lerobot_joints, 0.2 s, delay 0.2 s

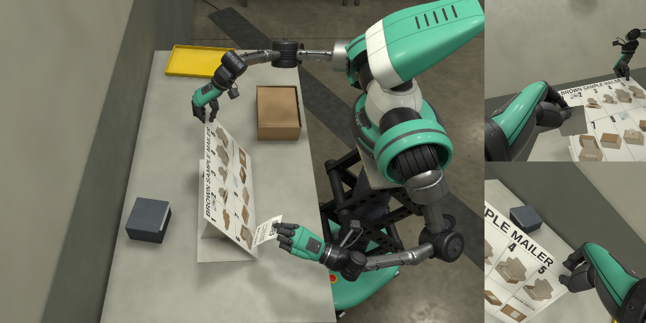R joints 82 25 -57 87 51 -93 44, 587 -71 253, -6 1 -100, 99 8 -6, 0, tips 13 37 124, 20 52 125, 4 51 124, -13 49 122, -28 53 110. L joints -26 23 39 127 117 -43 -47, 405 318 206, 66 -60 -45, -58 -2 -82, 0, tips 15 -44 123, 16 -53 125, 6 -45 62, -10 -43 56, -23 -42 50. Torso joints 292. Base. Camera 545 894 1208, -5 -63 -77, -100 8 0
{"right_j1.pos": 82.2, "right_j2.pos": 25.0, "right_j3.pos": -56.6, "right_j4.pos": 87.0, "right_j5.pos": 51.0, "right_j6.pos": -93.2, "right_j7.pos": 43.9, "right_grip.pos": 0, "right_thumb_x.pos": 12.8, "right_thumb_y.pos": 36.9, "right_thumb_z.pos": 123.9, "right_index_x.pos": 20.1, "right_index_y.pos": 51.9, "right_index_z.pos": 125.3, "right_middle_x.pos": 4.3, "right_middle_y.pos": 51.2, "right_middle_z.pos": 123.8, "right_ring_x.pos": -13.4, "right_ring_y.pos": 49.1, "right_ring_z.pos": 122.3, "right_little_x.pos": -28.0, "right_little_y.pos": 53.1, "right_little_z.pos": 109.7, "left_j1.pos": -25.6, "left_j2.pos": 23.0, "left_j3.pos": 38.8, "left_j4.pos": 127.0, "left_j5.pos": 117.0, "left_j6.pos": -42.7, "left_j7.pos": -47.5, "left_grip.pos": 0, "left_thumb_x.pos": 14.9, "left_thumb_y.pos": -44.1, "left_thumb_z.pos": 123.2, "left_index_x.pos": 16.4, "left_index_y.pos": -53.2, "left_index_z.pos": 125.4, "left_middle_x.pos": 6.5, "left_middle_y.pos": -44.8, "left_middle_z.pos": 61.7, "left_ring_x.pos": -10.0, "left_ring_y.pos": -43.1, "left_ring_z.pos": 55.7, "left_little_x.pos": -22.5, "left_little_y.pos": -41.6, "left_little_z.pos": 50.5, "t1.pos": 292.4, "forward.pos": 0.0, "left.pos": 0.0, "turn_left.pos": 0.0}

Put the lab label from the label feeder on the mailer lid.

{"right_j1.pos": 86.3, "right_j2.pos": 11.7, "right_j3.pos": -61.3, "right_j4.pos": 76.8, "right_j5.pos": 47.0, "right_j6.pos": -93.5, "right_j7.pos": 50.6, "right_grip.pos": 0, "right_thumb_x.pos": 13.7, "right_thumb_y.pos": 56.1, "right_thumb_z.pos": 116.9, "right_index_x.pos": 19.6, "right_index_y.pos": 41.0, "right_index_z.pos": 120.4, "right_middle_x.pos": 4.0, "right_middle_y.pos": 48.1, "right_middle_z.pos": 121.7, "right_ring_x.pos": -12.2, "right_ring_y.pos": 44.4, "right_ring_z.pos": 120.3, "right_little_x.pos": -26.1, "right_little_y.pos": 50.3, "right_little_z.pos": 108.8, "left_j1.pos": -25.6, "left_j2.pos": 23.1, "left_j3.pos": 38.9, "left_j4.pos": 127.0, "left_j5.pos": 117.1, "left_j6.pos": -42.8, "left_j7.pos": -47.4, "left_grip.pos": 0, "left_thumb_x.pos": 16.9, "left_thumb_y.pos": -55.9, "left_thumb_z.pos": 118.8, "left_index_x.pos": 21.2, "left_index_y.pos": -29.4, "left_index_z.pos": 113.5, "left_middle_x.pos": 6.4, "left_middle_y.pos": -44.8, "left_middle_z.pos": 61.8, "left_ring_x.pos": -10.1, "left_ring_y.pos": -43.1, "left_ring_z.pos": 55.7, "left_little_x.pos": -22.2, "left_little_y.pos": -41.6, "left_little_z.pos": 50.6, "t1.pos": 291.9, "forward.pos": 0.2, "left.pos": 0.0, "turn_left.pos": 0.0}
